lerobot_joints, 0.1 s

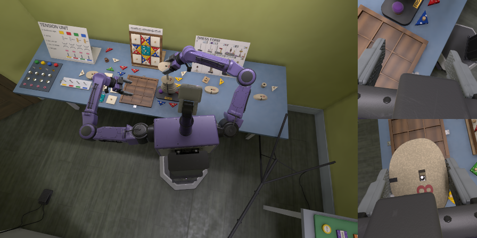R joints 125 25 74 94 -33 -53 -3, 507 87 372, 18 68 -71, 97 -25 0, 80. L joints 80 91 105 103 -16 -98 -44, 442 349 248, 7 -70 -71, -100 -9 0, 89. Torso joints 745. Base. Camera -230 50 1331, 36 -2 -93, -7 -100 -1
{"right_j1.pos": 125.2, "right_j2.pos": 25.2, "right_j3.pos": 74.0, "right_j4.pos": 93.6, "right_j5.pos": -32.7, "right_j6.pos": -52.6, "right_j7.pos": -3.2, "right_grip.pos": 85, "left_j1.pos": 80.3, "left_j2.pos": 90.7, "left_j3.pos": 105.1, "left_j4.pos": 102.7, "left_j5.pos": -15.9, "left_j6.pos": -98.0, "left_j7.pos": -44.0, "left_grip.pos": 94, "t1.pos": 745.5, "forward.pos": 0.0, "left.pos": 0.0, "turn_left.pos": 0.0}

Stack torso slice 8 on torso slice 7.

{"right_j1.pos": 123.9, "right_j2.pos": 25.5, "right_j3.pos": 72.4, "right_j4.pos": 95.7, "right_j5.pos": -35.2, "right_j6.pos": -49.1, "right_j7.pos": -4.0, "right_grip.pos": 74, "left_j1.pos": 80.3, "left_j2.pos": 90.7, "left_j3.pos": 105.1, "left_j4.pos": 102.7, "left_j5.pos": -15.9, "left_j6.pos": -98.0, "left_j7.pos": -44.1, "left_grip.pos": 94, "t1.pos": 745.4, "forward.pos": 0.0, "left.pos": 0.0, "turn_left.pos": 0.0}
